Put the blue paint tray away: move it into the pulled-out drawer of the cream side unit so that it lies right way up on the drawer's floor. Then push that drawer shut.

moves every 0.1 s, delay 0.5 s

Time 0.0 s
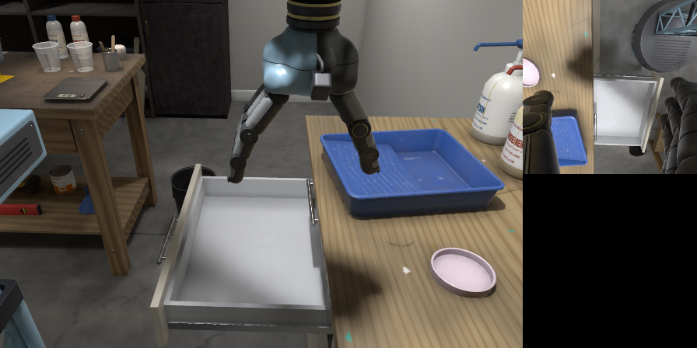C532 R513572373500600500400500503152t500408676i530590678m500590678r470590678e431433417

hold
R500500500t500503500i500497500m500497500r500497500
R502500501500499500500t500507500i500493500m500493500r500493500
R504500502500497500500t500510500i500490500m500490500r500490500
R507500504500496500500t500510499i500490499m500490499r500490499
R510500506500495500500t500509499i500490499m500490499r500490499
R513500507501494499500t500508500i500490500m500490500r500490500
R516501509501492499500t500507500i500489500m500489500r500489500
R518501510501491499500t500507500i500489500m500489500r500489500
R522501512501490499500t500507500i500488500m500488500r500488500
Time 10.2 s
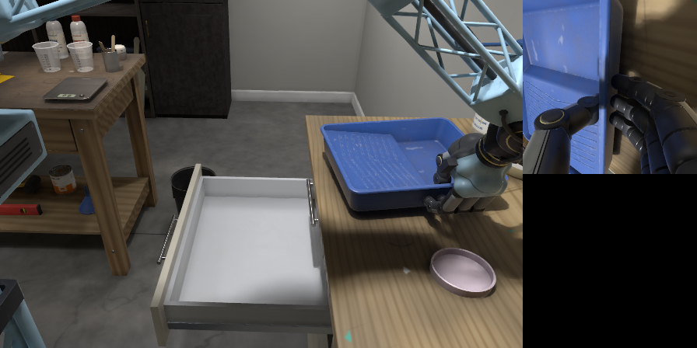C532 R592621424494584553510554416001t500486675i530510678m500510678r470510678e500497386

R495490500
R497493500
R498495499
hold
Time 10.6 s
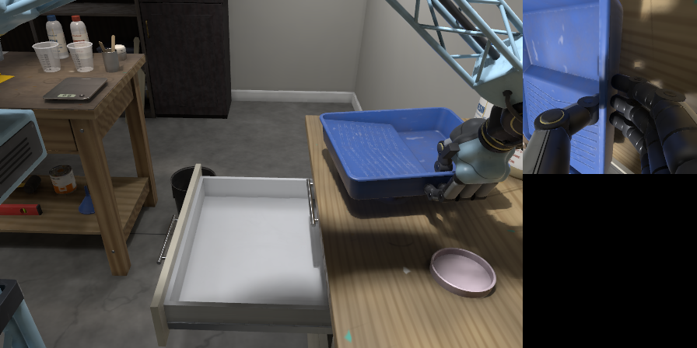C532 R590613424494584554510554416000t500486675i530510678m500510678r470510678e498491386

hold
hold
R498499500
R495499500501501500500
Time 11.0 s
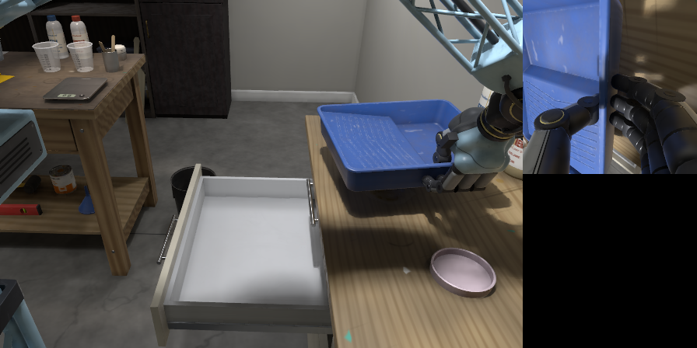C532 R588609424494584554510554416000t500486675i530510678m500510678r470510678e496486387

R492498500501503500500
R489498500501504500500
R485498500501505501500
R481498499501506501500
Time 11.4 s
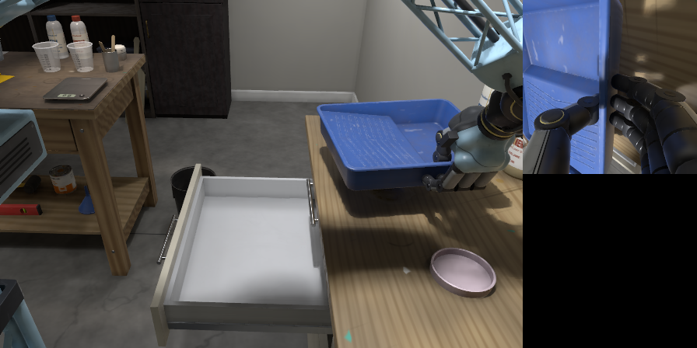C532 R588609424494584554510554416000t500486675i530510678m500510678r470510678e496486386

R478497500501507500500
R474497500500508500500
R470497501500509501500
R467497501500510501500
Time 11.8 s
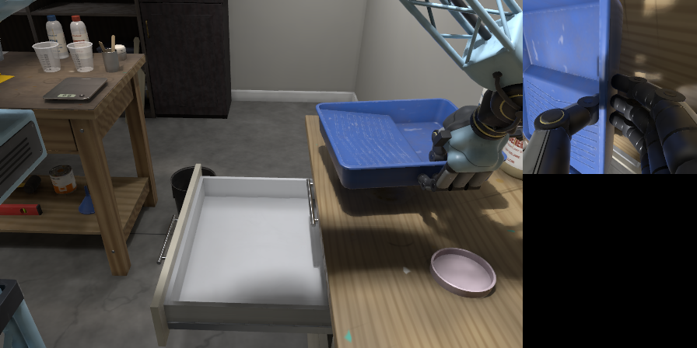C532 R586608424496584554507554416000t500486675i530510678m500510678r470510678e494482386

R463496502500511501500
R461496503501512500500
R458496505501512500500
R456496504500513501500
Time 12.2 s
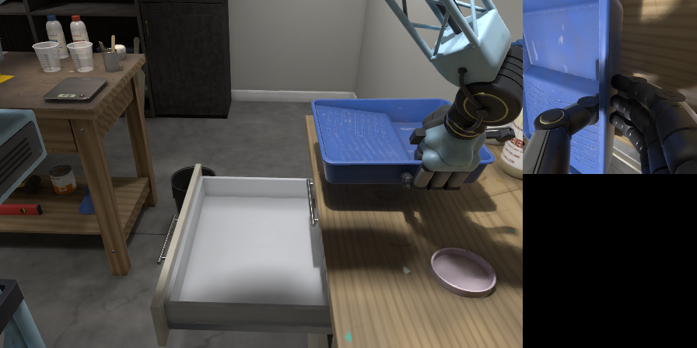C532 R575608424503584554497554416000t500486675i530510678m500510678r470510678e487470386

R454496506500514501500
R453497507501514501500
R456497507501513501500
R460497507500511500500
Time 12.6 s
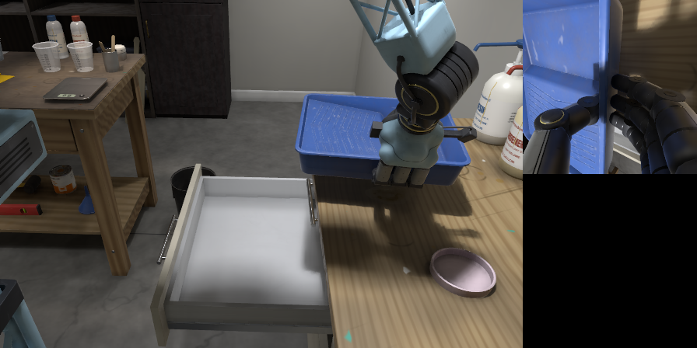C532 R562607425511584554484555418000t500486675i530510678m500510678r470510678e480460386

R462498508500510500500
R464498509501510501500
R465499509501511501500
R466499509500511500500
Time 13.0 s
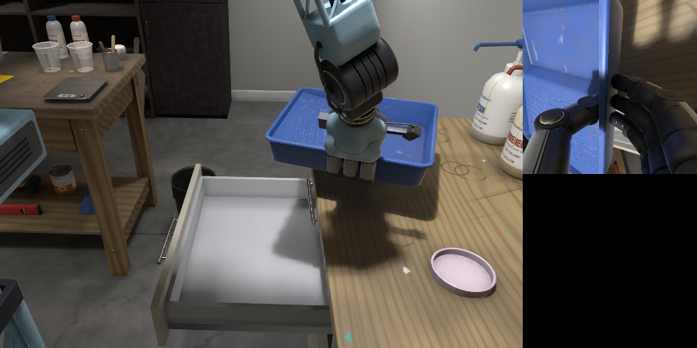C532 R543606427521584550468555423000t500486675i530510678m500510678r470510678e470448384

R465499510500510500500
R466498510501510500500
R466499510501511500500
R467500511500511500500
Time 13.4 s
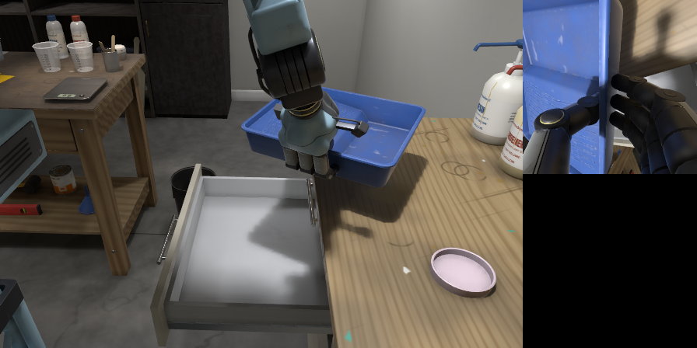C532 R527605430529584546455554429000t500486675i530510678m500510678r470510678e462441385

R467500512500510500500e473496532
R470500511500510500500e474497529
R478500508500508499500e480498522
R484500506500505499500e484500518
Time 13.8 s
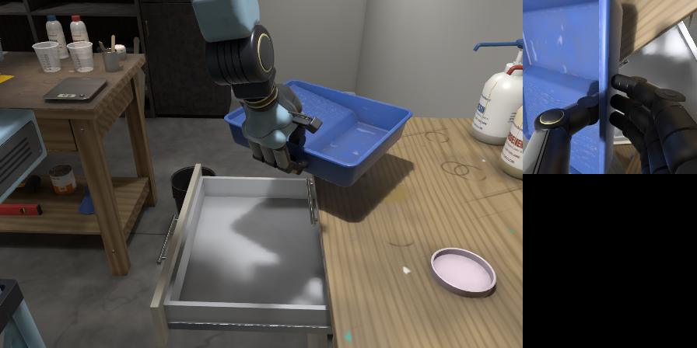C532 R512604434535584541445554437000t500486675i530510678m500510678r470510678e452437397

R488500506501504500500e483501519
R487501505501504500500e480502523
R487501506500504500500e476503527
R487500505500504499500e473504530
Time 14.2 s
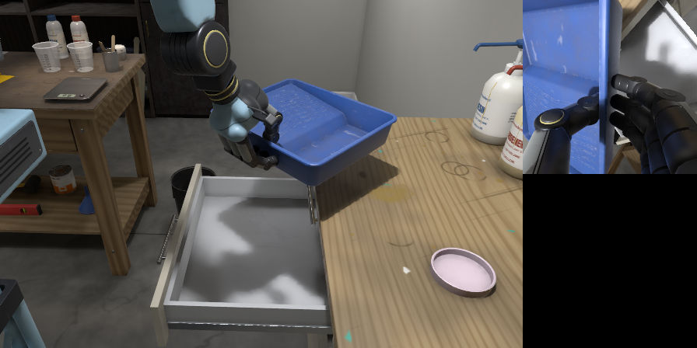C532 R498605439541584534434554447000t500486675i530510678m500510678r470510678e439434412

R488500505500505499500e471505531
R487501505500505499500t500517492i500490496m500488495r500488495e469507531
R487501506500505499500e467508531
R487501507500505499500e465509530
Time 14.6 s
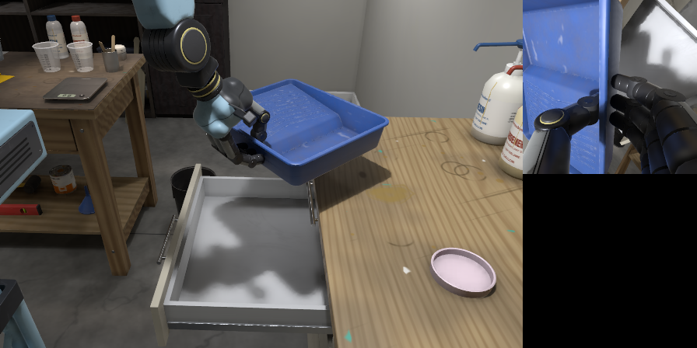C532 R492605441543584532431554451000t500486675i530510678m500510678r470510678e431435421

R487501507501505499500e464510529
R487501507501505499500e464510527
R487500506500505500500e464510524
R485501507500505500500e461512524
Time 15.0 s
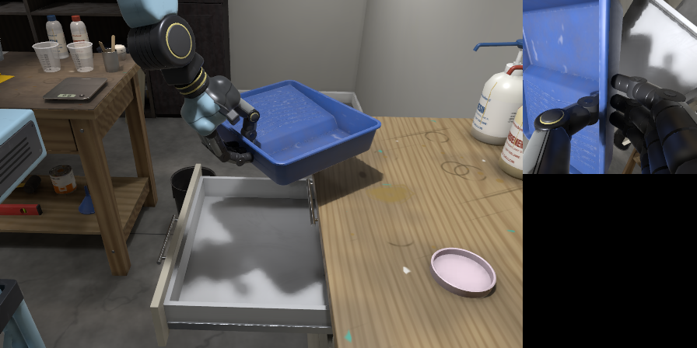C532 R487605443545584529428554456000t500486675i530510678m500510678r470510678e418437433

R483502508500506499500e456515525
R482503509500507499500e453517524
R482503510500507499500e453516521
R480504511500508499500e451517518
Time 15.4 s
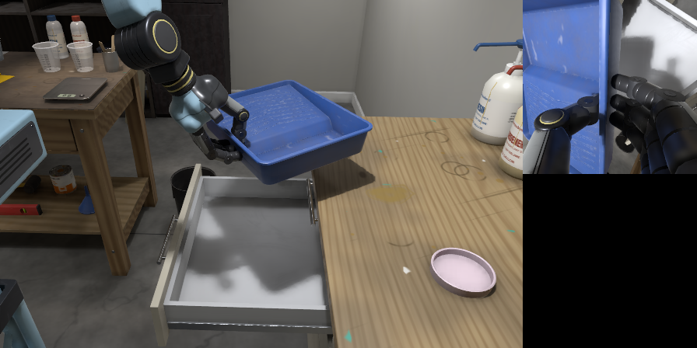C532 R482606446547584526426554460000t500486675i530510678m500510678r470510678e408440441

R477505513500510500500e447518516
R474506515500511500500e447518512
R475508516500511500500e452517509
R476509516500511500500e461515506
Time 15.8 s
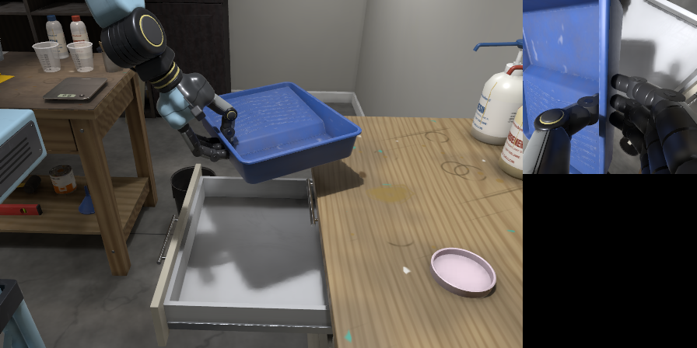C532 R475607450549585521422553468000t500486675i530510678m500510678r470510678e387447452

R478510515500511500500e470512504
R480511515500510501500e479510504
R483513513500509501500e487510505
R486514513500508502500e493509505
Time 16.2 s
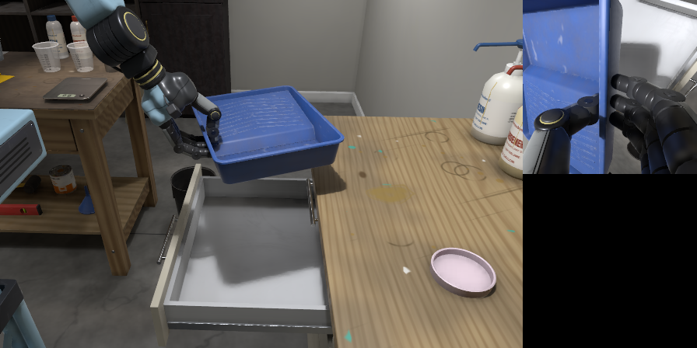C532 R466609454550585514418552477000t500486675i530510678m500510678r470510678e372452456

R489515511500507502500
R491515509500505502500
R493515506500504502500
R494516505500503502500
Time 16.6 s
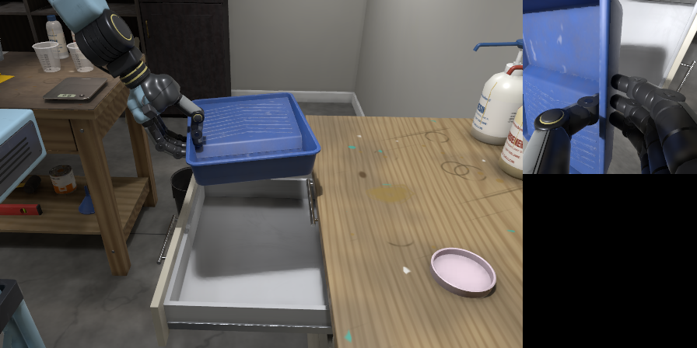C532 R456614461551586505414551492000t500486675i530509678m500510678r470510678e358457459

R496516504501502502500
R498516502501501502500e504513511
R499516500500500502500e503514511
R499516500500500502500e503515511
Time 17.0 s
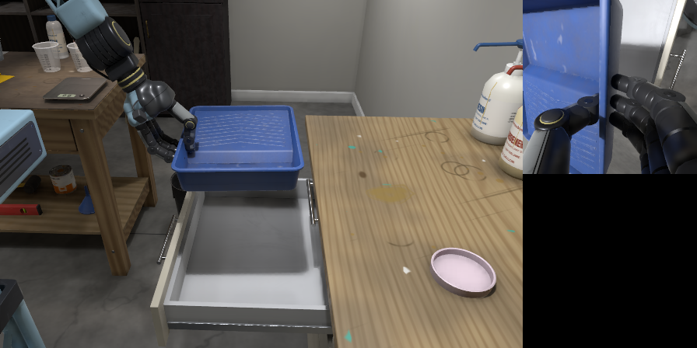C532 R451621466548588500412548500000t500486675i530509677m500510678r470510678e359461462

R500517500501500502500e504516511
R501516500501500502500e503516510
R501516500500500502500e502516510
R502515500
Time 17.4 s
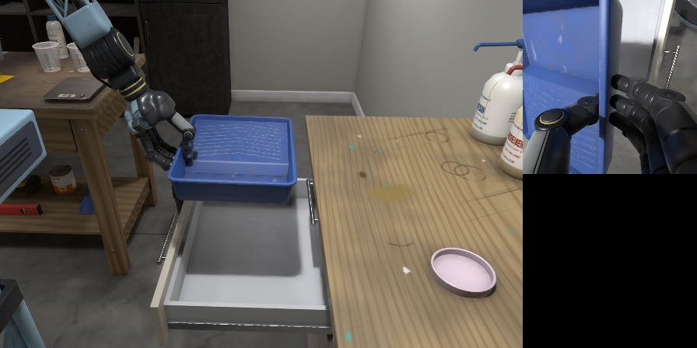C532 R450627467546589499411546503000t500486675i530509678m500510678r470510678e362464465

R502514499500500501500
R502513499501500502500
R502512500
R503511500500500501500
